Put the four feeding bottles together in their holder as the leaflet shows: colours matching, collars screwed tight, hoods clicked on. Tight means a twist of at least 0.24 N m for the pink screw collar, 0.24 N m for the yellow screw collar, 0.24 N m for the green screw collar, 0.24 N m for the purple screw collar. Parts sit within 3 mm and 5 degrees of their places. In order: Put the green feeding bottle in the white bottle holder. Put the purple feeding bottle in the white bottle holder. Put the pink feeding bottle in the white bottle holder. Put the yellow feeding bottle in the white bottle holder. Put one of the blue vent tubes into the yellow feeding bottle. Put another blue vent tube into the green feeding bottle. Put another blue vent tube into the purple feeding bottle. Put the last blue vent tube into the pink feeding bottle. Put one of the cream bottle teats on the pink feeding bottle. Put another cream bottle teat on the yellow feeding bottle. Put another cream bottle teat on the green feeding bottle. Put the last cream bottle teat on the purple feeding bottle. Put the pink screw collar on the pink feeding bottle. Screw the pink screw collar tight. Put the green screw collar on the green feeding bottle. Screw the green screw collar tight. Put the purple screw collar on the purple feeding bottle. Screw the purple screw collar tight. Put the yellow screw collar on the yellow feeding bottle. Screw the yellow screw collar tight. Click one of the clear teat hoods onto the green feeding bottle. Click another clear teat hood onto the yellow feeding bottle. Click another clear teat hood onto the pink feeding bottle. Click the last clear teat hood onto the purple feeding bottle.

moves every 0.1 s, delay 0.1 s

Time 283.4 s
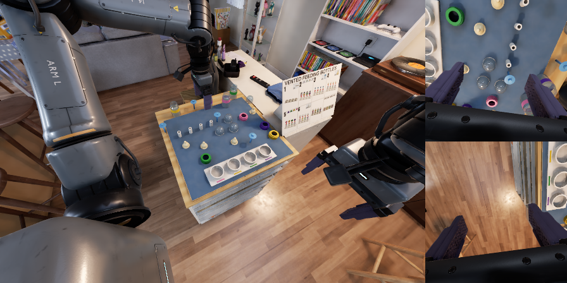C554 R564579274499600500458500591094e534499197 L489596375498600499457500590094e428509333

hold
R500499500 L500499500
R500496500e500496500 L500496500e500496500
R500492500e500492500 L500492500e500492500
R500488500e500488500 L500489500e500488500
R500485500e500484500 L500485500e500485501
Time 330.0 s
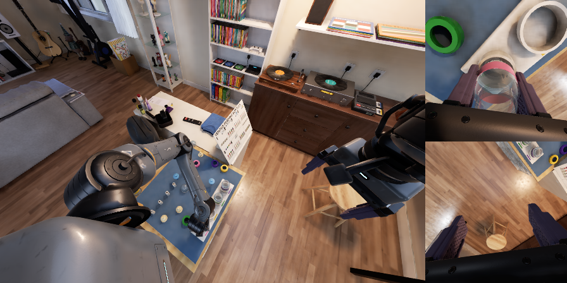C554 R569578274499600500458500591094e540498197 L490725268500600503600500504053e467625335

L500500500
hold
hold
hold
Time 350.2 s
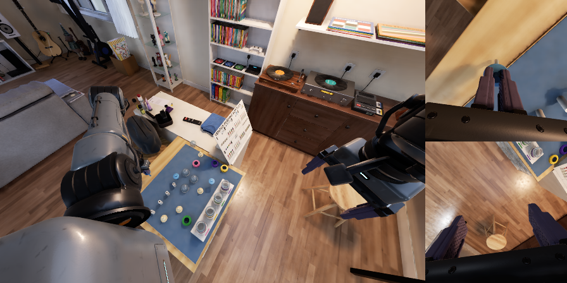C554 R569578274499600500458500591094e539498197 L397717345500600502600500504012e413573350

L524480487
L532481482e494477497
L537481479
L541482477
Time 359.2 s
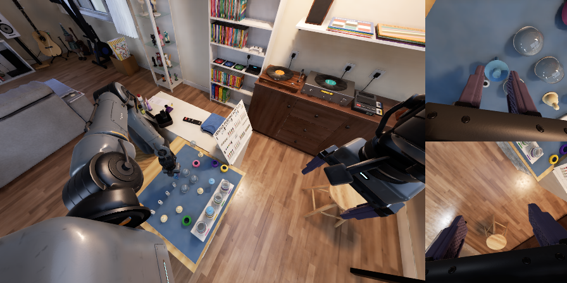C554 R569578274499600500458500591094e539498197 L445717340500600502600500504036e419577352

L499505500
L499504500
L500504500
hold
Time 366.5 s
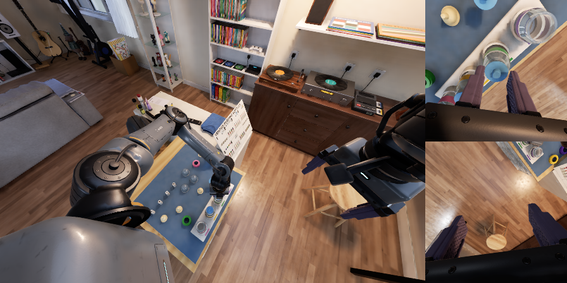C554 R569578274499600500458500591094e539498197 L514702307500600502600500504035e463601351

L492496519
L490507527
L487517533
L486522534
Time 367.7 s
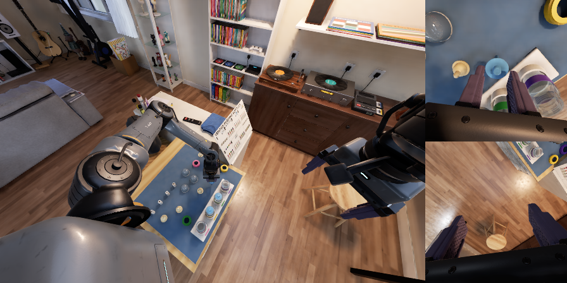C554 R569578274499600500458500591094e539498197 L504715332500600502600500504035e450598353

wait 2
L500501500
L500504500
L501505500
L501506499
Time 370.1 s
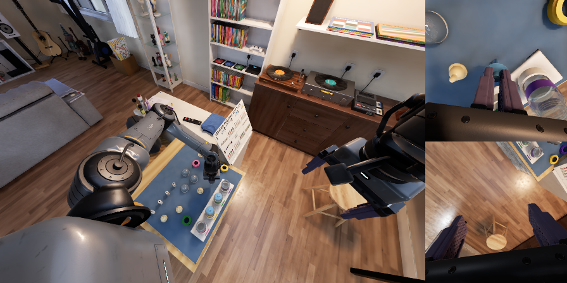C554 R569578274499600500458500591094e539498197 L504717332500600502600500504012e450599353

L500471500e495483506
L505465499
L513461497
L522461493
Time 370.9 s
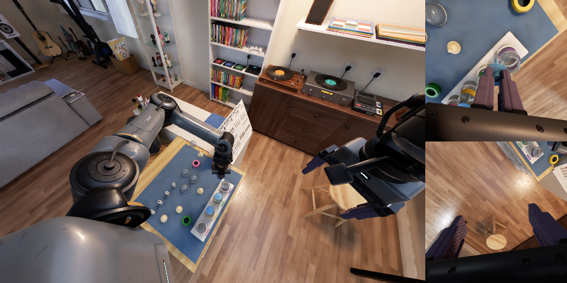C554 R569578274499600500458500591094e539498197 L520688327500600502600500504012e458591355

L521500493
L513512496
L506521499
L501525500
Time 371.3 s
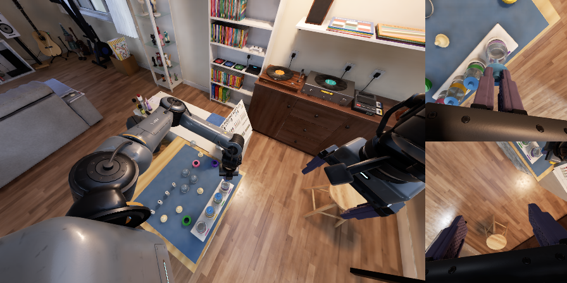C554 R569578274499600499458500591094e539498197 L526691326500600502600500504012e464593354

L500525500
L500521500
L500516500
L500511501
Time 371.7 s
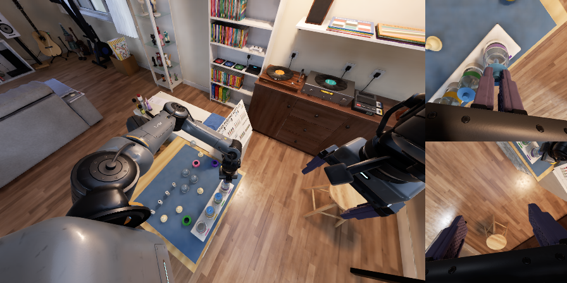C554 R569578274499600499458500591094e539498197 L526701326500600502600500504012e465598352

L500508501e503500499
L500505500
hold
hold
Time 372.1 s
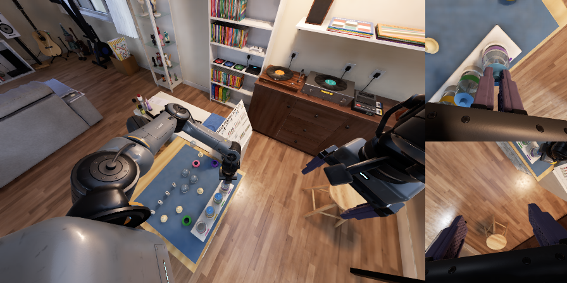C554 R569578274499600500458500591094e539498197 L526704326500600502600500504012e466599352

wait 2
L500501500
L500502501
L500503500
L500504499
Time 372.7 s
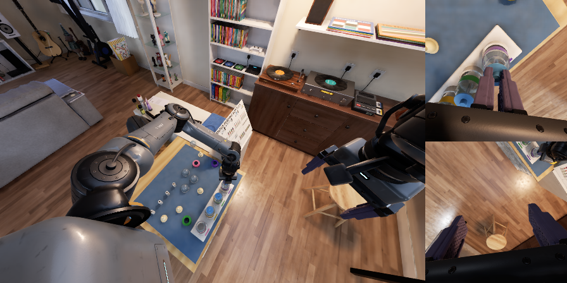C554 R569578274499600500458500591094e540498197 L526705326500600502600500504012e467599351

L500505500
L500505501
L500504501
L500504500
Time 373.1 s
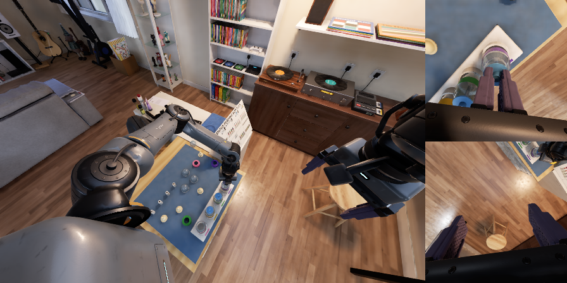C554 R569578274499600500458500591094e540498197 L526707326500600502600500504012e467600351

L500505500
L500505500
L500505500
L500504500
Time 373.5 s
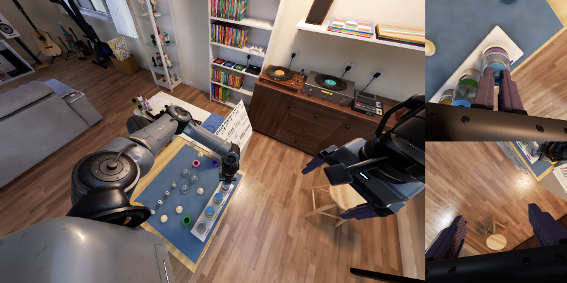C554 R569578274499600500458500591094e540498197 L526709326500600502600500504012e467601350

L499500500
hold
L500500500
hold
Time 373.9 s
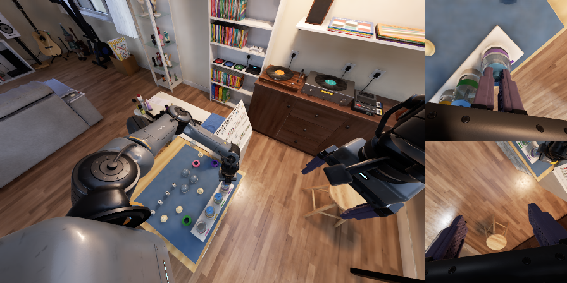C554 R569578274499600500458500591094e540498197 L526709326500600502600500504012e467601350

hold
hold
L500500500500500500517
hold
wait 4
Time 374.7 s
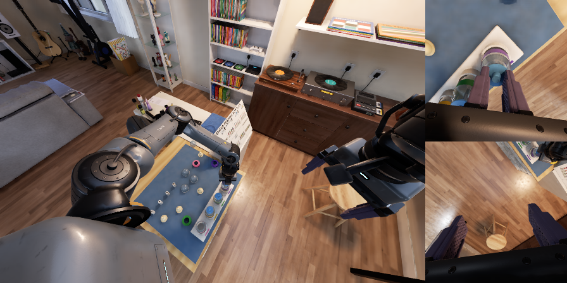C554 R569578274499600500458500591094e539498197 L526709326500600502600500504029e467601350

L500497500
L500489500
L500482500
L501480501
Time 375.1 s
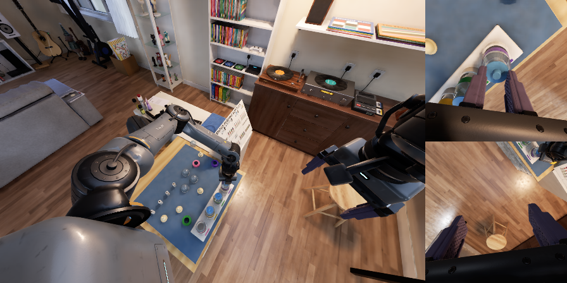C554 R569578274499600500458500591094e540498197 L526705326500600502600500504029e466599351

L501482501
L500487500
L499492500
L500496500
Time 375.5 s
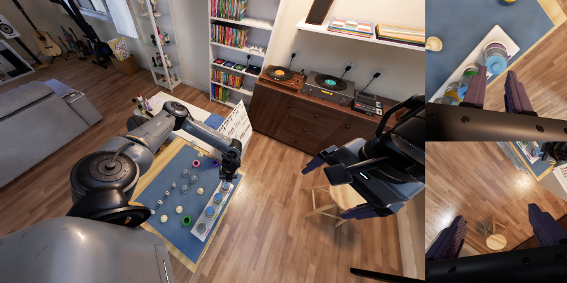C554 R569578274499600500458500591094e540498197 L526699326500600502600500504029e465597352

hold
hold
L500500500
B499498502
B493489511
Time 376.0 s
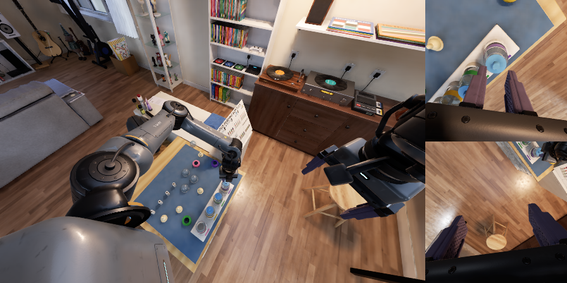C554 R569578274499600500458500591094e540498197 L526698326500600502600500504029e465596353

B485475523
B478464533
B475459537
L499500500501500500500 B477462534
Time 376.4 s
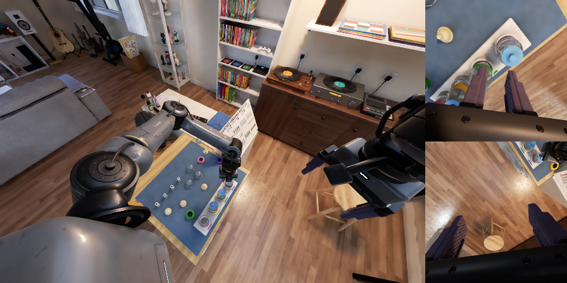C554 R563580273499600499458500591094e534500196 L521700325500600501600500504029e460598352

L500500500 B482471526
B491484515
hold
hold
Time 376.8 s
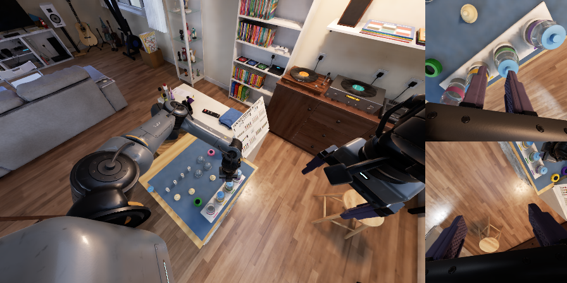C554 R565580273499600499458500591094e535499197 L523700325500600502600500503029e462598353

hold
hold
hold
L491501500500500500506
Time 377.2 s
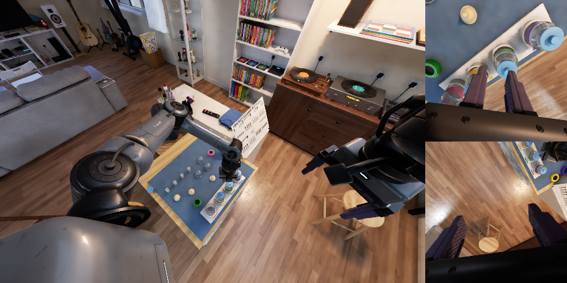C554 R565580273499600500459500591094e535500197 L523700326500600502600500503029e463598354

L481502499
L470504498
L462505498
L453506500
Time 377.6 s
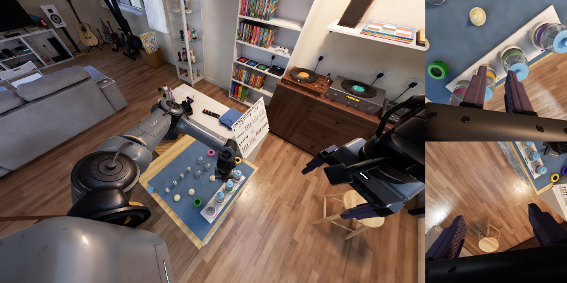C554 R565580273499600500459500591094e535500197 L516701326500600502600500503029e457597355

L448506500
L448506499
L448506497
L447506497
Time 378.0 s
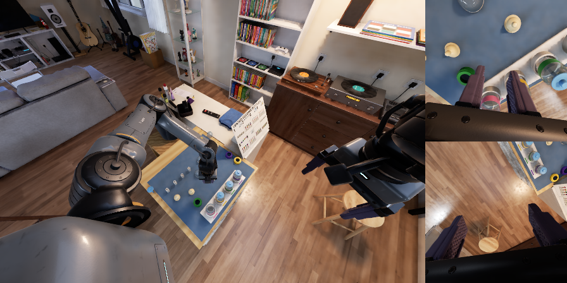C554 R565580273499600500459500591094e535500197 L491704325500600503600500503035e435591356

L446507497
L445507496
L446506496
L446506497
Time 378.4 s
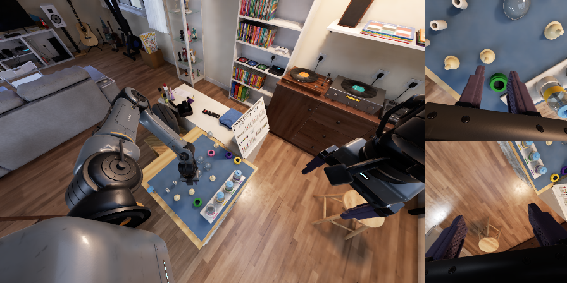C554 R565580273499600500459500591094e535500197 L470707324500600502600500503035e424585355

L447507497
L447507496
L446507496
L445508496
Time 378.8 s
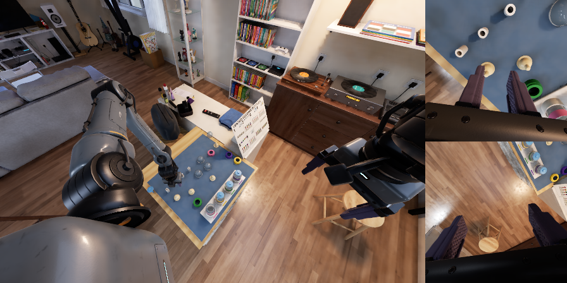C554 R565580273499600500459500591094e535500197 L446710322500600502600500503035e415576353

L446509496
L450509496
L454509498
L460509498
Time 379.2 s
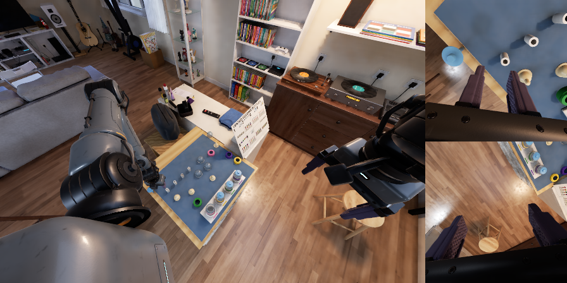C554 R565580273499600500459500591094e535500197 L422713321500600502600500503035e412575351

L467509498
L477508498
L484507499
L490505500
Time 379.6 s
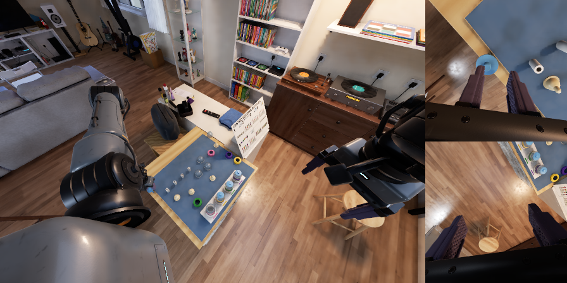C554 R565580273499600500459500591094e535500197 L407717320500600502600500503035e412579351

L494504499
L497503500
hold
hold
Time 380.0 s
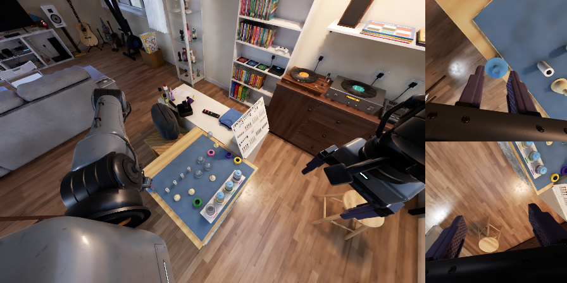C554 R565580273499600500459500591094e535500197 L404719320500600502600500503035e412581351

hold
hold
hold
L501500501
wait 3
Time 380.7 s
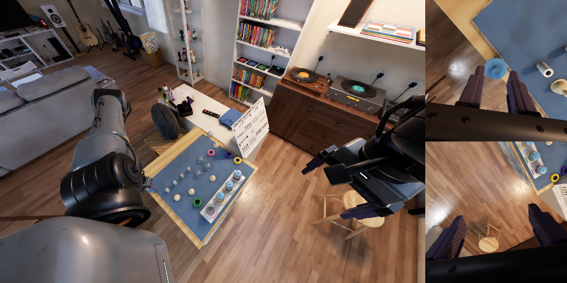C554 R565580273499600500459500591094e535500197 L404719320500600502600500503035e412581351

L500501500
L500504500
L500506500
L500506501
L499505502
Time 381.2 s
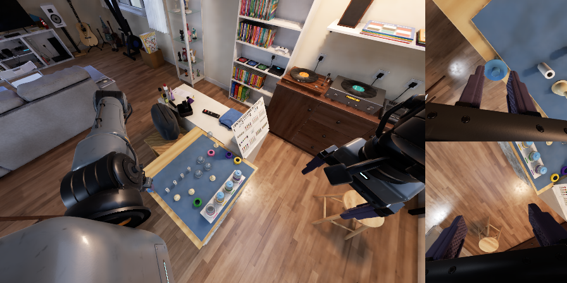C554 R565580273499600500459500591094e535500197 L404721320500600502600500503035e412583351

L500505501
L500505500
L500506499e505507501
L500505499
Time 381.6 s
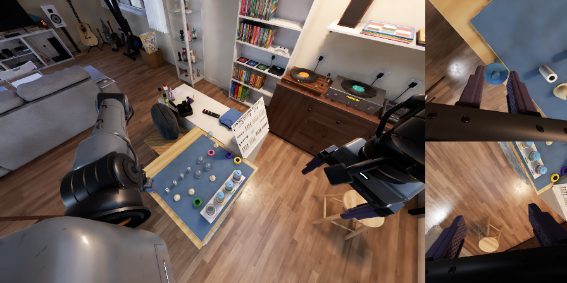C554 R565580273499600500459500591094e535500197 L404723320500600502600500503035e413585350

hold
hold
hold
hold
L500500500499500500472
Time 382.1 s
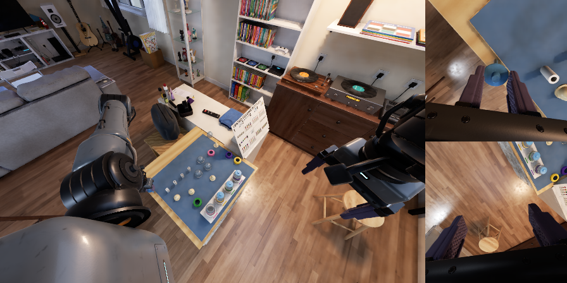C554 R565580273499600500459500591094e535500197 L404724320500600502600500503035e414586351

hold
L500500501500500500500
hold
hold
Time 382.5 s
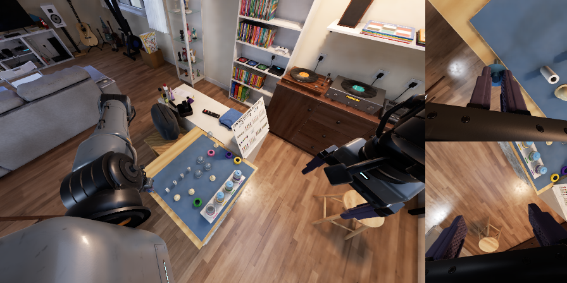C554 R565580273499600500459500591094e535500197 L404724320500600502600500503013e414586351

hold
L500498500
L500490500
L502483500
L506479499
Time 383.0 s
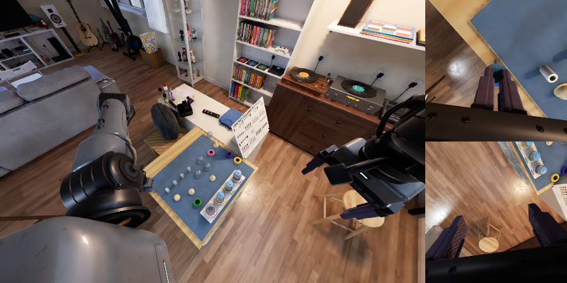C554 R565580273499600500459500591094e535500197 L404722320500600502600500503012e413584351

L513479496
L524479492
L534480488
L543480487
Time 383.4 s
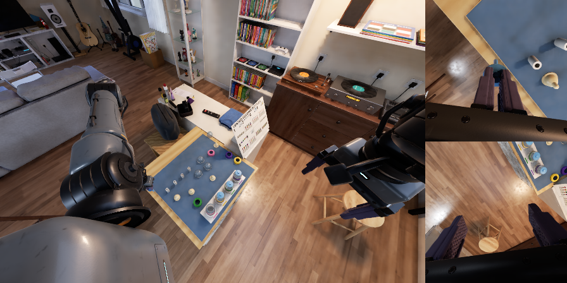C554 R565580273499600500459500591094e535500197 L410713319500600502600500503012e411575351

L547480486
L549482486
L549484486
L548484485
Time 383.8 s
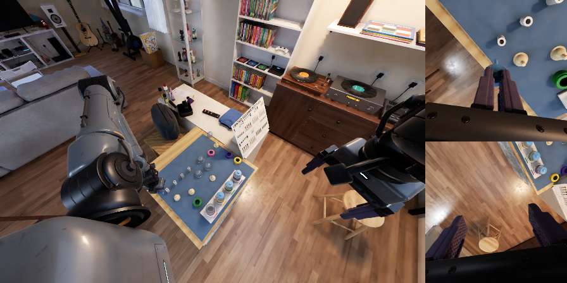C554 R565580273499600500459500591094e535500197 L433703312500600502600500503012e411571351

L548484484
L548485484
L549486485
L550486485
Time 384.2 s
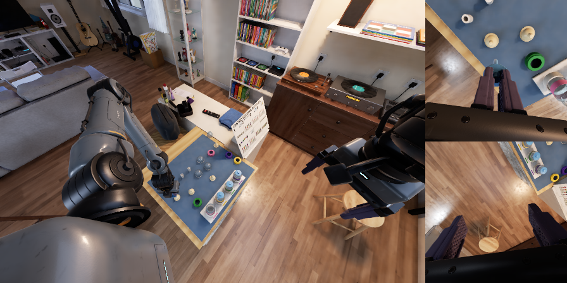C554 R565580273499600499459500591094e535500197 L452697305500600502600500503012e415576353

L551487484e549538508
L550489484
L550492485
L548495485
